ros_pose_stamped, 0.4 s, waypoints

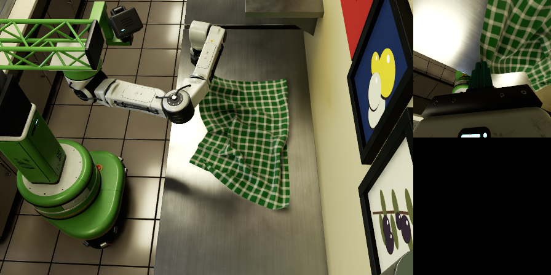R 733 193 1041, 1 0 -100, 66 -75 1, 2. Camera 871 -966 2339, -7 54 -84, 100 6 -5
pose: {position: {x: 0.7327, y: 0.1932, z: 1.0409}, orientation: {x: 0.935, y: 0.355, z: 0.003, w: 0.002}}
gripper: {position: 0.0018}

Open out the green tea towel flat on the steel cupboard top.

pose: {position: {x: 0.6753, y: 0.2567, z: 0.9737}, orientation: {x: 0.927, y: 0.376, z: 0.001, w: -0.001}}
gripper: {position: 0.0000}
